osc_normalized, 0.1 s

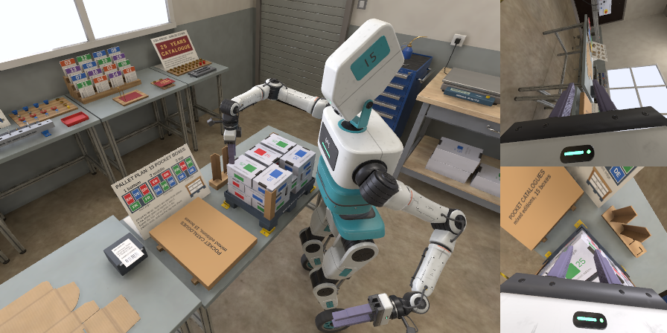R 508 -203 299, -1 0 -100, -13 -99 0, 53. L 200 490 155, 98 6 -18, 17 1 98, 46. Base. Camera 506 863 1122, -6 -77 -64, -100 8 0

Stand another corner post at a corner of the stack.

[0.064, -0.094, -0.003, 0.005, 0.005, -0.105, 0.17, 0.000, 0.000, 0.000, 0.000, 0.000, 0.000, 0.29, 0.000, 0.000, 0.000]
